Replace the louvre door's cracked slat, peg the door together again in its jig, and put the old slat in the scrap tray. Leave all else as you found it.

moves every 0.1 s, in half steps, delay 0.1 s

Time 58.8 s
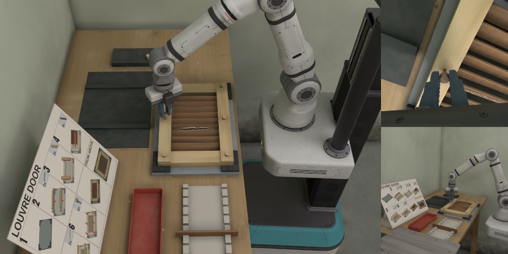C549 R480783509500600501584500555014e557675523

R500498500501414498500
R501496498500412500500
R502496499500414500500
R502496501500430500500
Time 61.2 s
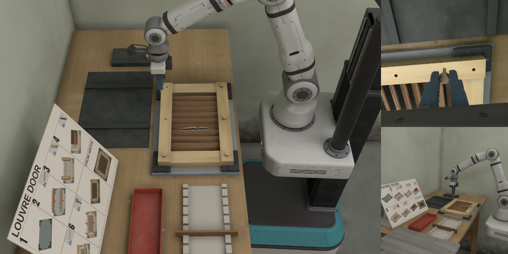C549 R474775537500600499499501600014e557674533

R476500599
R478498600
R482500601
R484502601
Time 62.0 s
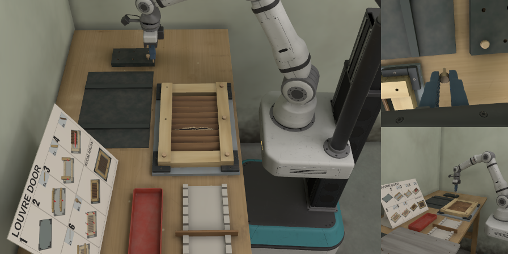C549 R466776577500600500499500600014e546681548

R481506588
R484506579
R487504567502500501500
R489506555
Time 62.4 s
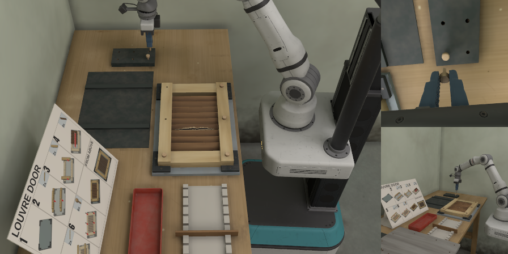C549 R462777595500600500499500600014e540687557

R491508539
R493512525
R496516513
R498520508
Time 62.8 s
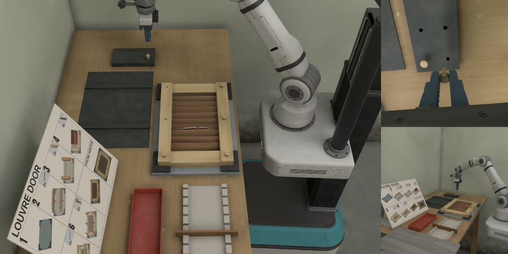C549 R460779604500600500499500600014e537691562

R499526504
R498526501
R499522502
R501516502
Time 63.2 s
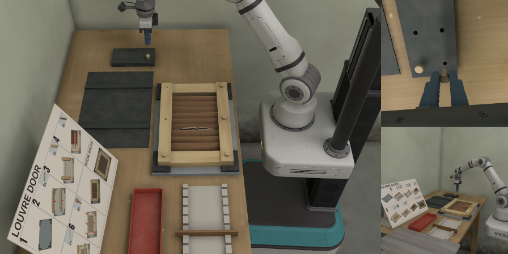C549 R460784605500600500499500600014e536693563

R501510502
hold
hold
hold
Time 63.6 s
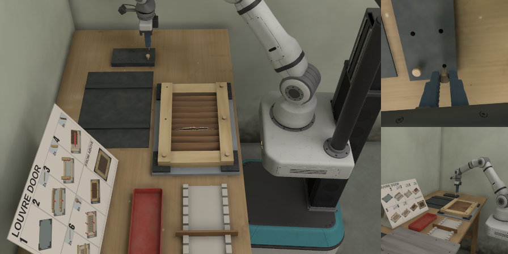C549 R460786606499600500499500600014e535693563

R500502500
R498506499
R498510499
R498510499
R498510501
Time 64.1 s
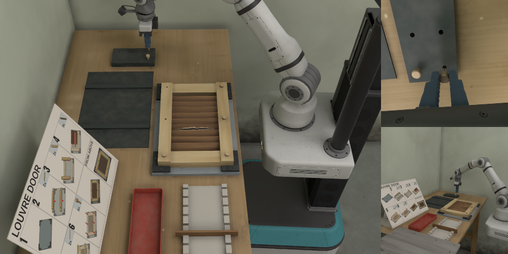C549 R459787606500600500499500600014e535694564

R498510501
R500510500
R500510500
R498514499
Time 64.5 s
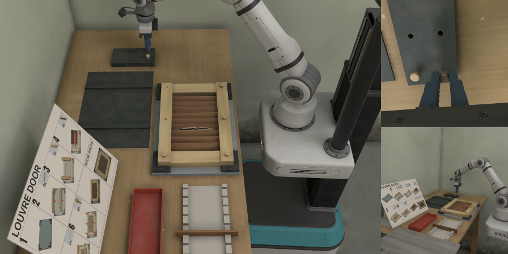C549 R459789606500600500499500600014e534694564

R500512500
R500508500
hold
hold
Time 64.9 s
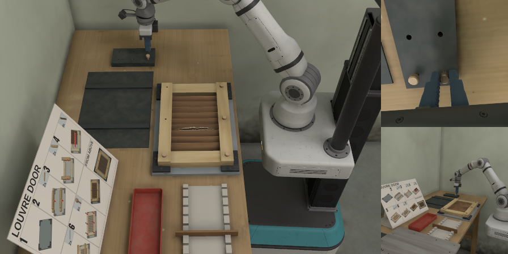C549 R459791606500600500499500600014e533695564

hold
R500500500500500500515
R500500500500500500513
hold
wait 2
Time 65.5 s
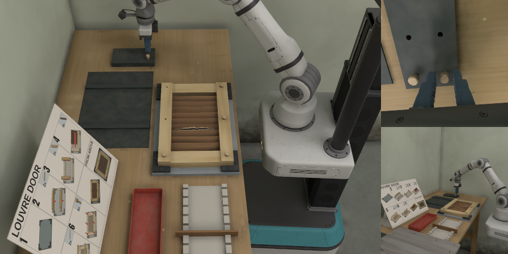C549 R459791606500600500499500600027e533695564

hold
hold
hold
R500492500
R500484500
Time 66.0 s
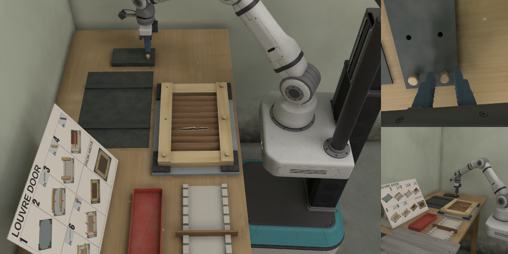C549 R459791606500600500499500600027e533695564

R501474498
R502466499
R503458497
R506454493
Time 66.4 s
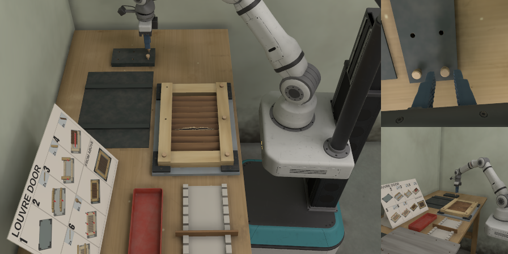C549 R459786605500600500499500600027e535694564

R515462477
R528472460
R542484439
R554492426
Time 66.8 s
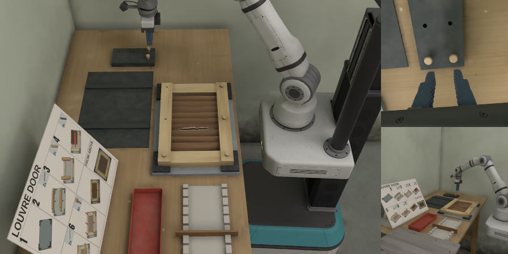C549 R463779600499600500499500600027e539689560

R561498417
R564500414
R563498416
R563498416
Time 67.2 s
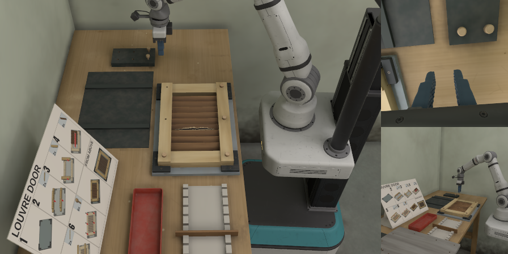C549 R475779583499600501499499600027e550680551

R563498418
R561500417
R561498417
R561498415
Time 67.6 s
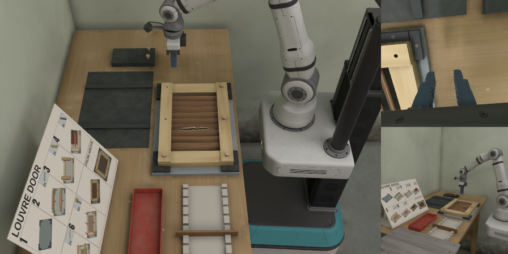C549 R487779567499600501499499600027e562673542

R562502413
R562504413
R564502414
R564496414
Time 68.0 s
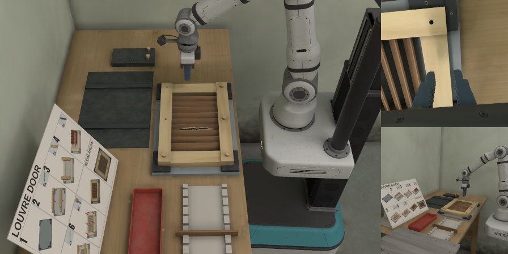C549 R500779549499600501499499600027e575669535

R566494415
R566496415
R565498416
R563498418
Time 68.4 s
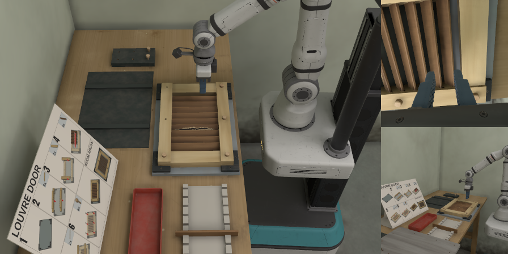C549 R513778532499600501499499600027e589667531

R559498423
R553498428
R544500438
R535504448
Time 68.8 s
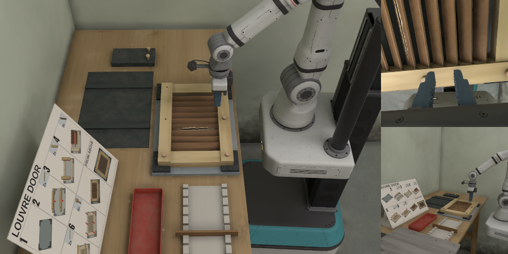C549 R525778517499600501499499600027e600667532

R525510461
R514514473
R507518483
R504520493
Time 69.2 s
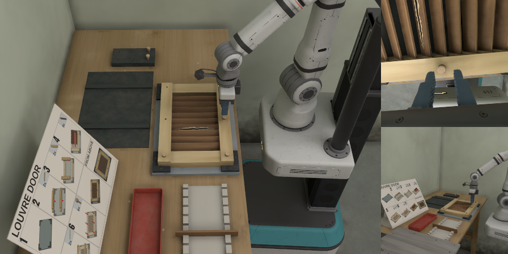C549 R529780510499600501499499600027e602668533

R503518497
R501516496
hold
hold
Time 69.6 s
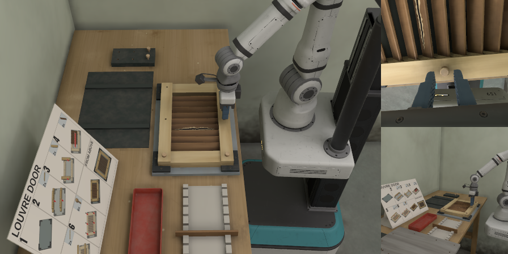C549 R530784509500600500499500600027e599667532

R500500500
hold
hold
R499506502
R498512501
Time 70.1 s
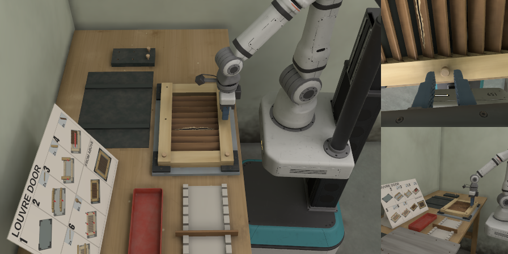C549 R530784509500600500499500600027e599667532

R499518502
R500518500
R502516501
R499514502
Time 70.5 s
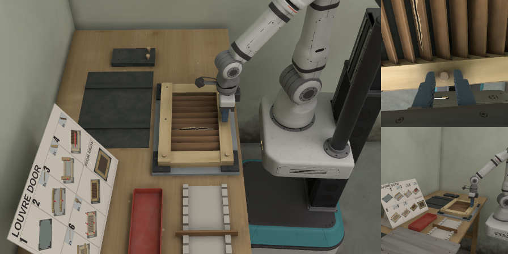C549 R530788509500600500499500600027e596667531

R499510502
hold
hold
R498502499500500500474
hold
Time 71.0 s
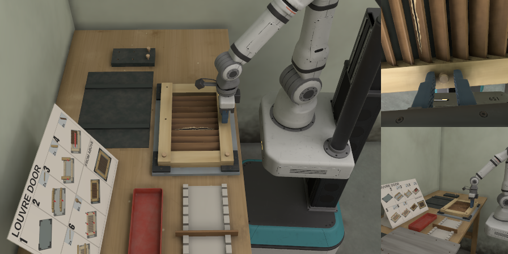C549 R530789509500600500499500600027e595667531

R496500499
hold
hold
hold
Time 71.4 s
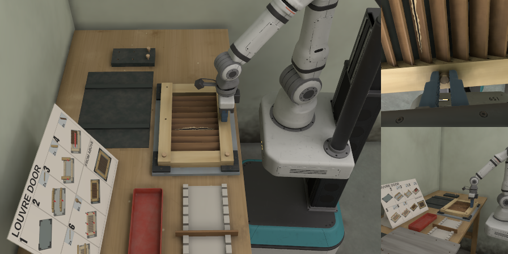C549 R530789509500600500499500600014e594667531

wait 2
R498498499500504500500
R498496499500518500500
R498496499500536500500
R500494500499558502500
R500496500499576502500
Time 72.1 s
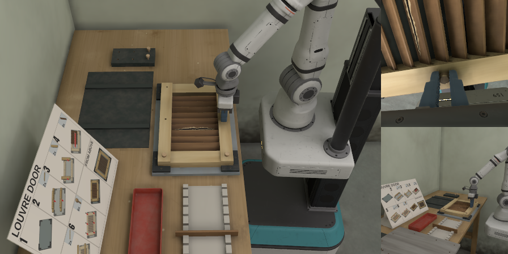C549 R529789509500600500511499599014e594667531

R500496500499586502500
R500496500500588500500
R500496500500588500500
R500496500500588500500
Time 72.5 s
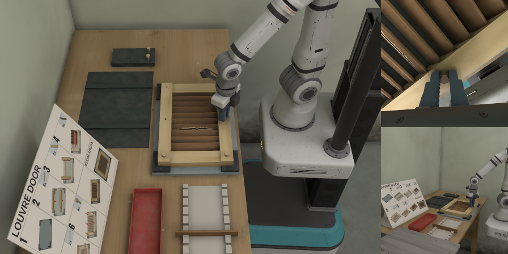C549 R529789509500600501562500578014e595667531

R498496499500588500500
R498496499500586500500
R498496499499586502500
R499496498499584502500
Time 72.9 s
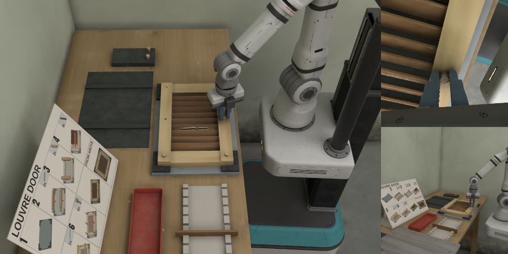C549 R529788509501600501596499529014e594667531

R499496498499572502500
R499496498500550500500
R498496499499510502500
R498498499499472502500
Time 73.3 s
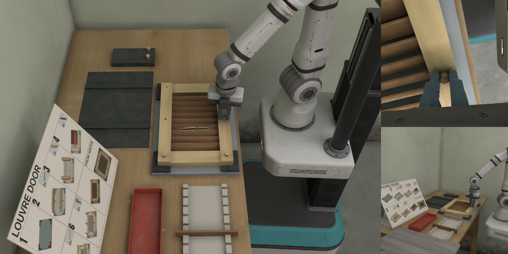C549 R529788509501600501598499480014e595667531

R498498499499438502500
R498498499500416500500
R498496499500404500500
R498496499498402499500
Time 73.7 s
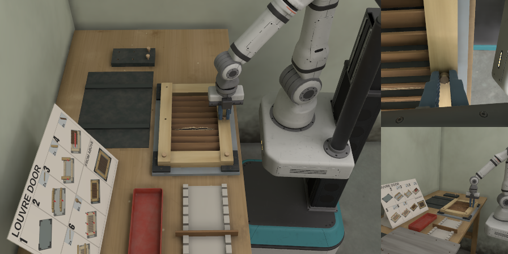C549 R529788509500600501599499514014e595667531

R498496499498402499500
R498496499499402502500
R500496500499402502500
R500496500499402502500
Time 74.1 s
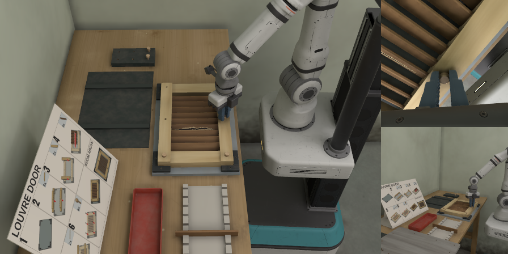C549 R529788509500600501570499572014e595667531

R500496500500402500500
R500494500500402500500
R500494500500404500500
R500496500500404500500
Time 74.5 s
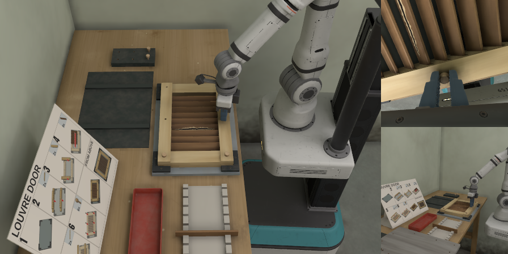C549 R529788509500600500509500600014e595667531

R500498500500404500500
R500498500500404500500
R500496500500404500500
R500496500500404500500
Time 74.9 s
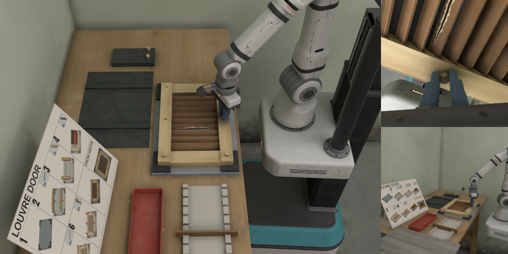C549 R529787509500600500445500584014e595667531

R500496500500404500500
R502496501499404502500
R500496500499404502500
R500496500500408500500
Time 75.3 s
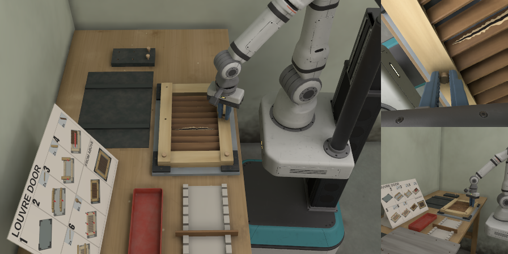C549 R529787509500600499405500532014e596667531

R500498500500422500500
R500498500500442500500
R499498502500468500500
hold
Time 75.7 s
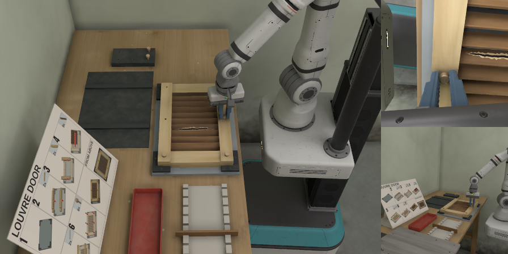C549 R529787509500600499402500478014e596667531

hold
hold
R500496500499520502500
R500496500501540502500
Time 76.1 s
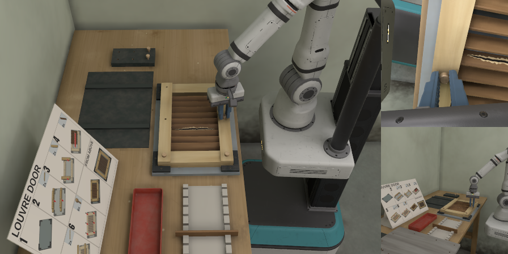C549 R529787509501600499404500473014e596667531

R498496499502566501500
R498496499500584500500
R498496501500594500500
R499494502499596502500
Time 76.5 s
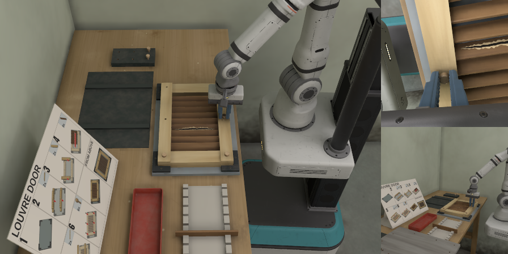C549 R529787509500600500401500514014e596667531

R500494500500596500500
R500494500500596500500
R498496499500596500500
R498496499500596500500
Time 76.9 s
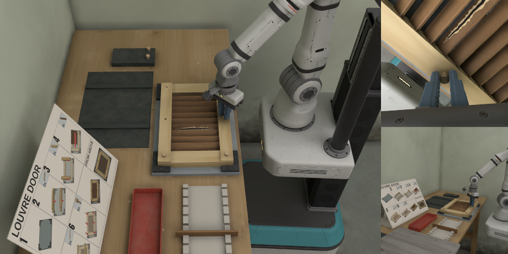C549 R529786509500600500431500572014e596667531

R498494499500596500500
R500496500499594502500
R500496500499594502500
R500496500499596502500
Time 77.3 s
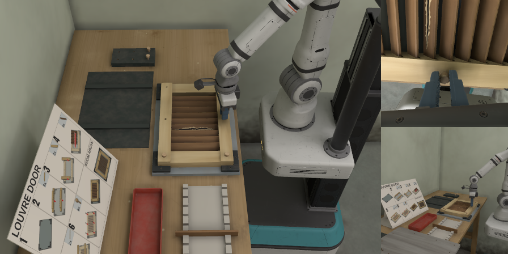C549 R529786509500600500490500599014e596667531

R498496499500596500500
R499496498500596500500
R499496498500596500500
R498496499499596502500
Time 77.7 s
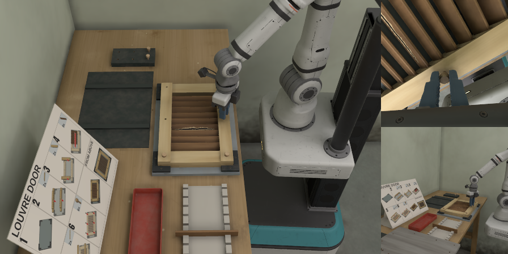C549 R529785509500600501553499585014e597667532

R498496499499596502500
R498496499499596502500
R498496499499596502500
R498496499499592502500
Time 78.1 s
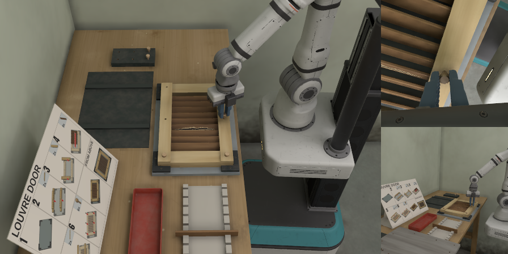C549 R529785509501600501594499533014e597667532

R498496499499576502500
R498498499499554502500
R498498499499516502500
R498498499499478502500
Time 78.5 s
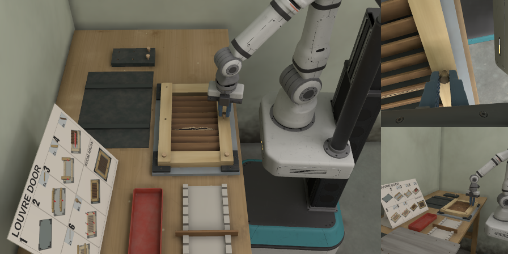C549 R529784509501600501598499481014e598667532

R498498499499442502500
R499496498500422500500
R499496498500412500500
R499498498500410500500
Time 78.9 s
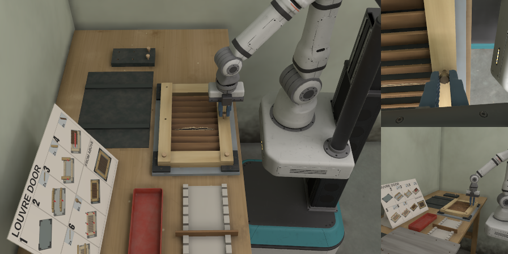C549 R529784509500600501599500511014e598667532

R500498500498410499500
R500498500498412499500
R500496500498412499500
R500496500500412500500
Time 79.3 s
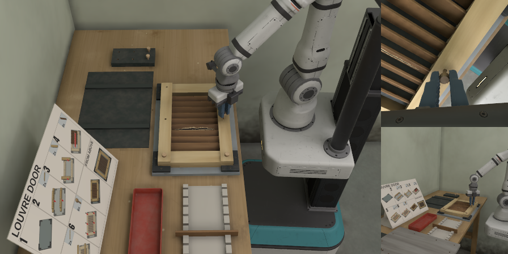C549 R529784509500600500575500567014e598667532

R500498500500412500500
R500498500500416500500
R502498501500430500500
R502498501500448500500
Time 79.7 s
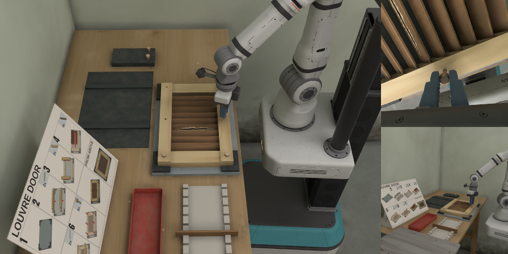C549 R529783509500600500524500597014e599667532

R500498500500472500500
R500500500500490500500
R500500500
hold
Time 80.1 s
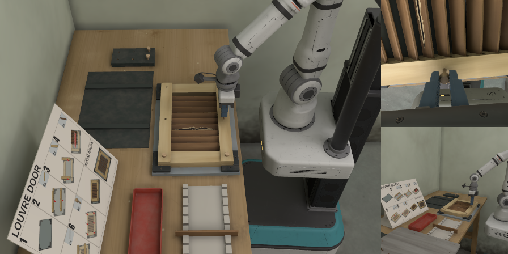C549 R529783509500600500500500600014e599667532

hold
R500494500
R499486502
R499478502
R498472501
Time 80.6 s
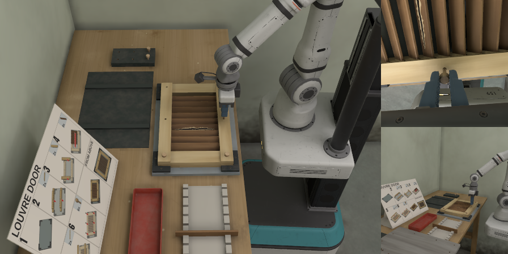C549 R529782509500600500500500600014e600667533

R495468505
R486470515
R470480533
R455494550
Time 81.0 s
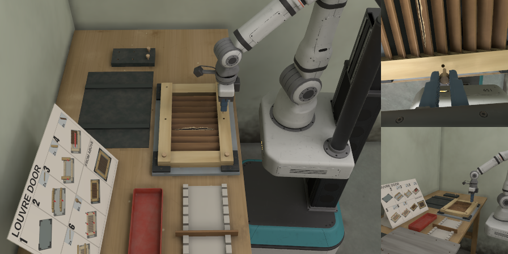C549 R528776511499600500500500600014e603668533

R440502560
R432504566
R426502571
R423500574
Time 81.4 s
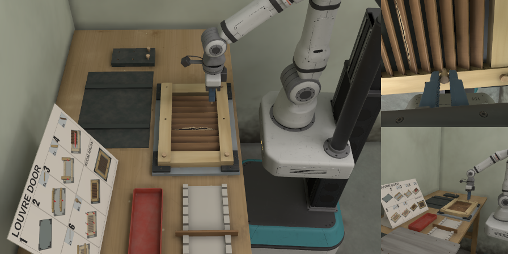C549 R517775522500600499500501600014e595667531

R420500577
R422500580
R424502578
R426502573
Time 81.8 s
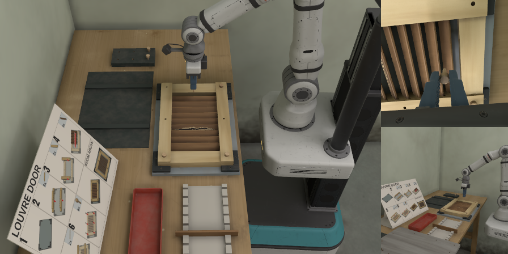C549 R502775537500600499500501600014e580668532

R426504573
R427504575
R429502576
R429502576
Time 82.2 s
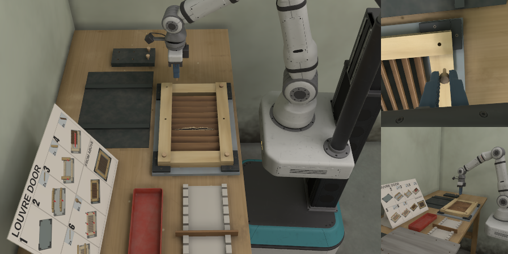C549 R487776552500600499500501600014e566671536

R427500575
R425500576
R425500576
R426502577
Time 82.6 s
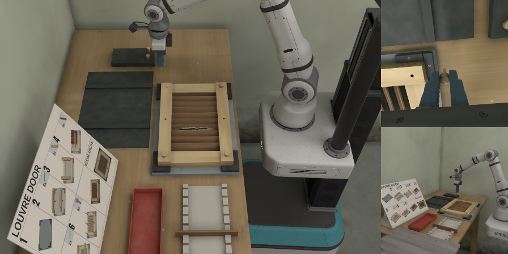C549 R472776567500600500500500600014e552677543

R427502575
R430504572
R437504563
R443504557
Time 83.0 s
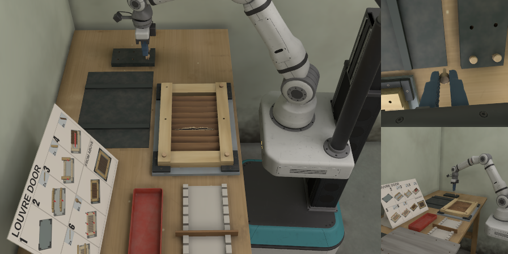C549 R457776582500600500500500600014e539686551

R452502545
R461502537
R472508525
R481514517
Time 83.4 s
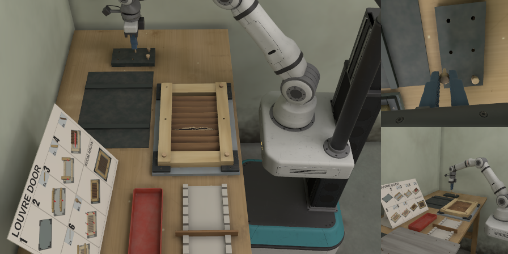C549 R447777592500600500500500600014e530695557

R487520509
R492520506
R498524501
R500526500
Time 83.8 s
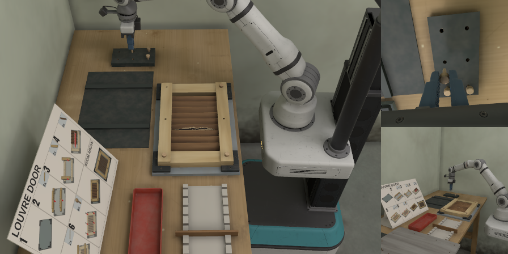C549 R444781594500600500500500600014e527699559

R500522500
R500518500
hold
hold
